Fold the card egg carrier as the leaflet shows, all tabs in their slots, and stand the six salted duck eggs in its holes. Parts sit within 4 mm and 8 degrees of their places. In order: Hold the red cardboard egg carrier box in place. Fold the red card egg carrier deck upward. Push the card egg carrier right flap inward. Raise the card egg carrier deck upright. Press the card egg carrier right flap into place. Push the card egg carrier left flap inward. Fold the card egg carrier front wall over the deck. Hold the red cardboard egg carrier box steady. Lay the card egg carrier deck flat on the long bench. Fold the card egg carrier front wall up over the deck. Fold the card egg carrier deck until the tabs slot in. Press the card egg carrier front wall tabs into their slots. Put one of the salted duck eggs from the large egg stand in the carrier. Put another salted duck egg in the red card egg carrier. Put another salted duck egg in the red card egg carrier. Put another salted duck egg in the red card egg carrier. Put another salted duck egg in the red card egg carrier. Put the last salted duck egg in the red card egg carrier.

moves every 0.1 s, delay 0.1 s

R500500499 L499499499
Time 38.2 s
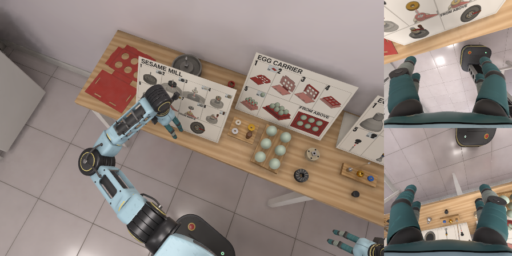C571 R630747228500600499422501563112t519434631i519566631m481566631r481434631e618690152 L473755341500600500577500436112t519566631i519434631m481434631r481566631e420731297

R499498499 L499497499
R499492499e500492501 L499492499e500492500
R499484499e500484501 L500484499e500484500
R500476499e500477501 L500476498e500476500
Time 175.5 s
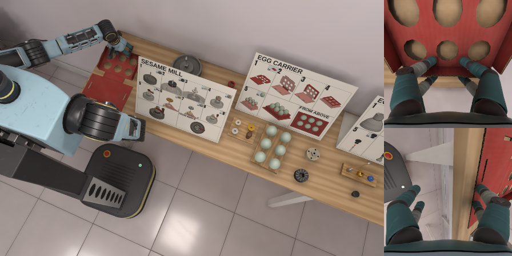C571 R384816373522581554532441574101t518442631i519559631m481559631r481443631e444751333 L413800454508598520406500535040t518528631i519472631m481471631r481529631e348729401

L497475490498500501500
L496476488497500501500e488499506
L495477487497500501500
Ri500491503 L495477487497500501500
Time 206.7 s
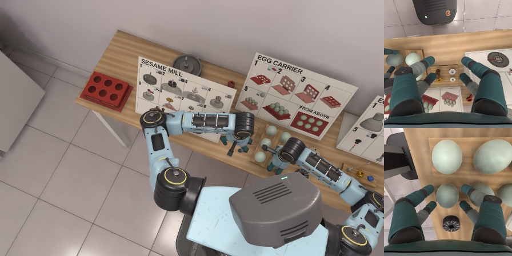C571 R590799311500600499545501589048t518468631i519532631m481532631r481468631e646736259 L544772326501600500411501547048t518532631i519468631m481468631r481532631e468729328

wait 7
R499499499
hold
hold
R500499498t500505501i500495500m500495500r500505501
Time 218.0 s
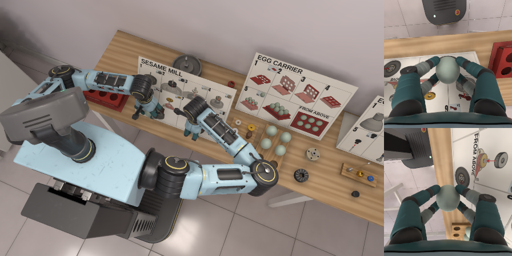C571 R496774343500600500545500589025t518479631i519521631m481523631r481478631e544716284 L448775365500600500411500546026t519521631i519478631m481478631r481522631e373732377

B504565500
B504562500
B503557500
Li501511497m501509498r501491498 B503553500
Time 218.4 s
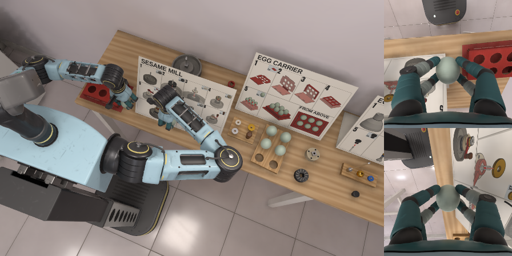C571 R471774354500600500545501589025t518479631i519521631m481523631r481478631e519716294 L423775376500600500411500546026t519521631i519478631m481478631r481522631e349732387

B503549500
B502544500
B502538500
Li501511497m501509497r501490497 B502532500
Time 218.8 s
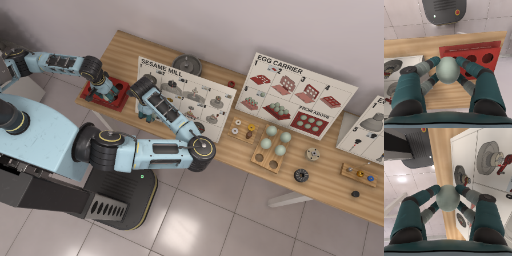C571 R453774361500600500545500589026t518479631i519521631m481523631r481478631e501716301 L405775383500600500411500546026t519521631i519478631m481477631r481522631e331732395

Li501511497m501509497r501490497 B502527500
Li501511497m501509497r501490497 B501521500
Li501511497m501509497r501491497 B501515500
Li501511497m501509498r501491497 B500508500
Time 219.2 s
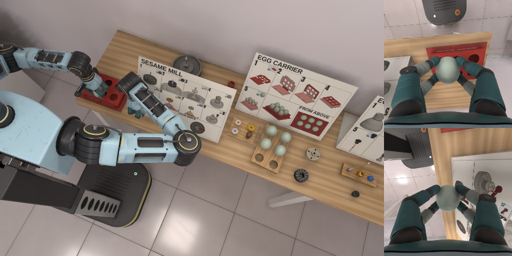C571 R445774364500600500545501589026t518479631i519521631m481523631r481478631e494716304 L396775386500600500411500546026t519521631i519478631m481478631r481522631e323732398

Li501511497m501509498r501491497
Li501511497m501509498r501491497
Li501511497m501510497r501491497
Li501511497m501510497r501491497
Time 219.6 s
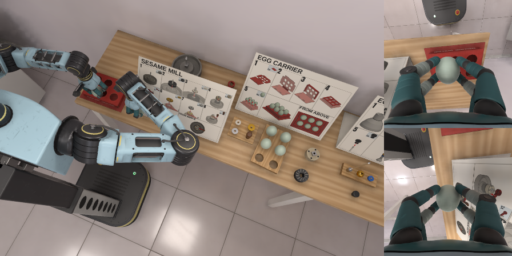C571 R444774364500600500545500589025t518479631i519521631m481523631r481478631e492716305 L396775386500600500411500546026t519521631i519478631m481477631r481522631e321732399

Li501511497m501510497r501491497
Li501511497m501509498r501491498
Li501511497m501509498r501491498
Li501511497m501509498r501491498
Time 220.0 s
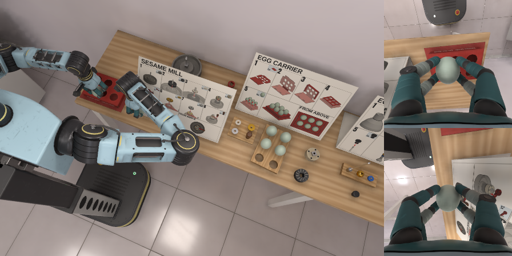C571 R444774364500600500545500589025t518479631i519521631m481523631r481478631e492716305 L395775387500600500411500546026t519521631i519478631m481477631r481522631e321732399

Li501511497m501510497r501491497
Li501511497m501510497r501490497
Li501511497m501510497r501490497
Li502511497m502509497r502491497
Li502511497m502509497r502491497
R497499500 L497500502i502511497m502509497r502491497
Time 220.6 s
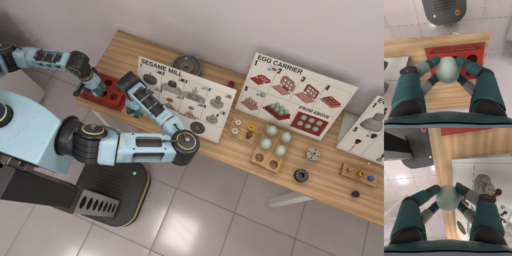C571 R444774364500600500545501589025t518479631i519521631m481523631r481478631e492716305 L396775387500600500411500546026t519521631i519478631m481478631r481522631e321732399

R494499501 L496501506i502511497m502509497r502491497
R490500503500499500500 L493502513500499500500i502511497m502509498r502491498
R485500505 L490502521500498500500i502511497m502509498r502491498
R480500508500497500500 L486503529500497500500i502511497m502509498r502491498
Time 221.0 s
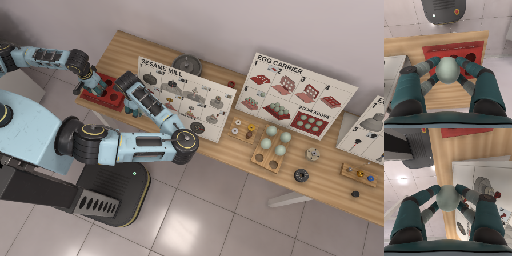C571 R441775365499600500544501590025t518479631i519521631m481523631r481478631e491718308 L394776391500600500411500546026t519521631i519478631m481477631r481522631e319731399

R477500510500496500500 L483505534500496500500i502511497m502510497r502490497
R476500511500495500500 L482507536500495500500i502511497m502510497r502490497
R475501511500495500500 L482509536501495500500i502511497m502510497r502490497
R475500510501495500500 L484512535501495500500i502511497m502509498r502490497
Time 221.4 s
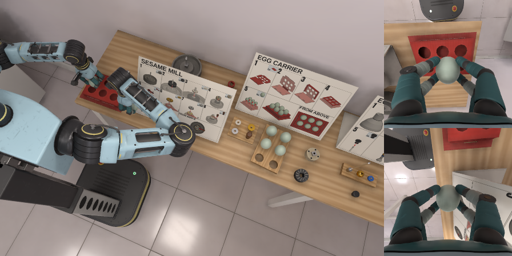C571 R434775369499600499539501592025t518479631i519521631m481523631r481478631e487723316 L388779403500600500409500541026t519521631i519478631m481478631r481522631e312730400

R475500510501495500500 L486517533501495500500i502511497m502509498r502490497
R476500509 L489523527i502511497m502509498r502490497
R478501509 L491527519i502511497m502510497r502491497
R482501508 L494527511i502511497m502510497r502491497
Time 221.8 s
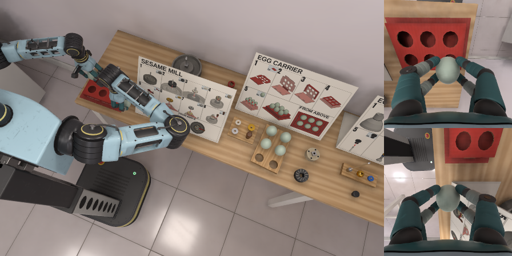C571 R426775373500600500535501594025t518479631i519521631m481523631r481478631e484727322 L385785413499600500407500537026t519521631i519478631m481477631r481522631e310730400

R485501506 L496524506i502511497m502510497r502491497
R489501504 L498518502i502511497m502509497r502490497
R492500502 L499511500i502511497m502509497r502490497
R495499501 L500505499i502511497m502509497r502490497
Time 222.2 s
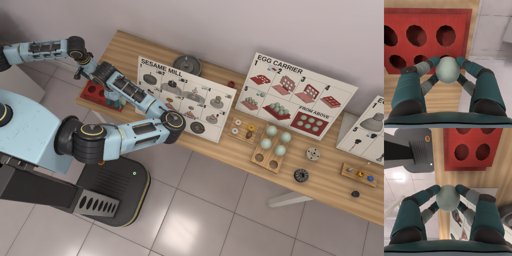C571 R421776375500600500535500594025t518479631i519521631m481522631r481478631e480730328 L383794415499600500407500537026t519521631i519478631m481478631r481522631e309732398

Li502511497m502509498r502491497
L499500499i502511497m502509498r502491497
Li502511497m502509498r502491497
Li502511497m502510497r502491497
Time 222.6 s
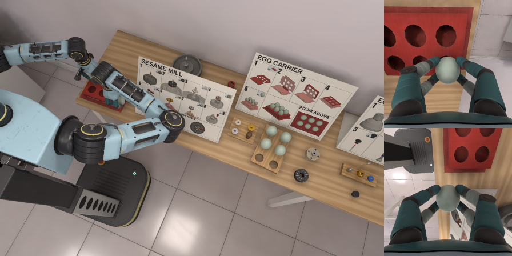C571 R420776376499600500535500594025t518479631i519521631m481522631r481478631e479730328 L383794415500600500407499537026t519521631i519478631m481477631r481522631e309732398

Li502511497m502510497r502491497
Li502511497m502510497r502491497
Li502511497m502509497r502491497
R500500499 L500499499i502511497m502509497r502491497
Li502511497m502509497r502491497
Li502511497m502509498r502491498
R500499499 Li502511497m502509498r502491498
Li502511497m502509498r502491498
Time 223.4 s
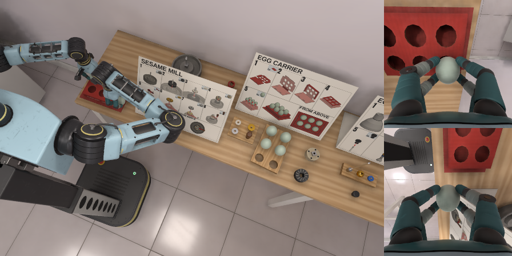C571 R421776376499600500535500594025t518479631i519521631m481522631r481478631e479730328 L383794415500600500407499537026t519521631i519478631m481477631r481522631e309732398

Li502511497m502510498r502490497
L500500499i502511497m502510497r502490497
L502501499i502511497m502510497r502490497
L503503499i502511497m502509497r502490497
L503504499i502511497m502509497r502490497
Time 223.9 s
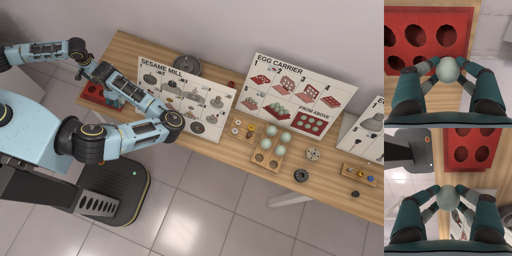C571 R421776376499600500535500594025t518479631i519521631m481523631r481478631e480730328 L384795416499600500407499537026t519521631i519478631m481478631r481522631e310733398

L502504500i502511497m502509497r502490497
L501504500i502511497m502509498r502490497
L500503499i502511497m502509498r502490497
Li503511497m503509498r502490497
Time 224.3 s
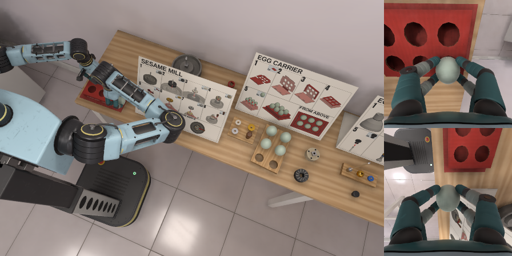C571 R421776376499600500535500594025t518479631i519521631m481523631r481478631e480730328 L385796416499600500407499537026t519521631i519478631m481477631r481522631e311733398

Li503511497m503510497r503490497
Li503511497m503510497r503490497
Li503511497m503510497r503490497
Ri501492498 Li503511497m503509497r503490497
Li503511497m503509497r503490497
Li503511497m503509498r503490497
Li503511497m503509498r503490497
Li503511497m503509498r503490497
Li503511497m503510497r503490497
L499500499i503511497m503510497r503490497
Li503511497m503510497r503490497
Li503511497m503509497r503490497
L499500500i503511497m503509498r503490497
